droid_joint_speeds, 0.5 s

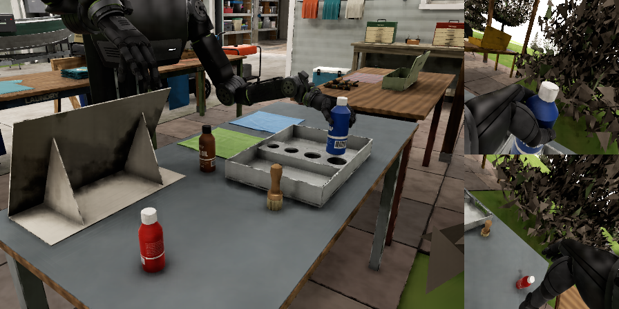R joints 3 129 -13 126 91 -30 44, 440 -361 1139, 0 0 -100, 100 0 0, 81, tips 13 -10 103, 18 89 104, 3 89 105, -11 90 102, -24 88 86. L joints 22 12 -12 88 16 -38 71, 672 157 974, 56 -68 -48, -79 -61 -5, 42, tips 13 -14 104, 17 -68 105, 4 -70 105, -10 -72 102, -23 -68 92. Torso joints 795. Base. Camera 979 -810 1260, -54 76 -37, 82 58 0

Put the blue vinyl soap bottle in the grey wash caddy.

[0.00, 0.00, 0.00, 0.00, 0.00, 0.00, 0.00, 0.00, 0.000, 0.000, 0.000, 0.000, 0.000, 0.000, 0.000, 0.000, 0.000, 0.000, 0.000, 0.000, 0.000, 0.000, 0.000, 0.02, 0.04, -0.08, -0.09, -0.02, 0.10, 0.09, 0.66, 0.000, 0.000, 0.000, 0.000, 0.000, 0.000, 0.000, 0.000, 0.000, 0.000, 0.000, 0.000, 0.000, 0.000, 0.000, 0.000, 0.000, 0.000, 0.000]
